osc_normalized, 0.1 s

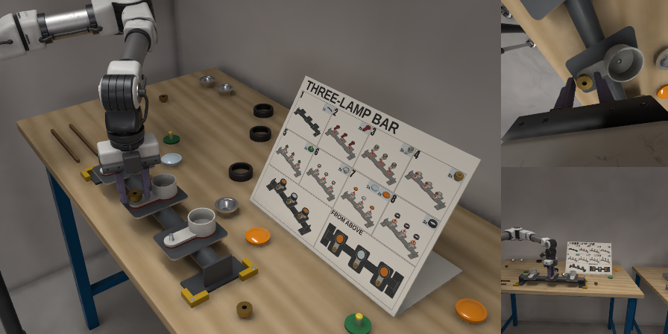R 399 -413 84, -1 0 -100, 96 -28 -1, 36. Base. Camera 67 -1261 711, 50 68 -54, 80 -60 -1

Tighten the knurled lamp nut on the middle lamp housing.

[0.000, -0.001, 0.004, 0.000, 0.000, 0.325, 0.35, 0.000, 0.000, 0.000]
